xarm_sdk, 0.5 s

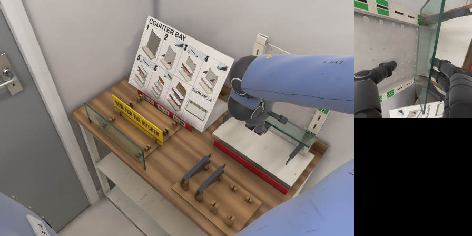R 850 -105 222, 76 -3 -65, -65 3 -76, 80, tips 0 -52 177, 15 50 178, -15 51 178. Camera 152 -312 934, 50 43 -75, 65 -76 0
arm.set_servo_cartesian([849.7, -104.8, 222.3, -130.8, 0.5, -92.4])
arm.set_gripper_position(446)
arm.move_thumb(0.0, -51.8, 177.0)
arm.move_index(15.2, 50.2, 178.4)
arm.move_middle(-15.2, 51.0, 178.3)

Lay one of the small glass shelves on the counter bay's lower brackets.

arm.set_servo_cartesian([849.4, -104.6, 198.8, -138.5, 0.5, -92.5])
arm.set_gripper_position(417)
arm.move_thumb(0.0, -51.7, 176.9)
arm.move_index(15.2, 44.6, 178.3)
arm.move_middle(-15.2, 46.6, 178.3)
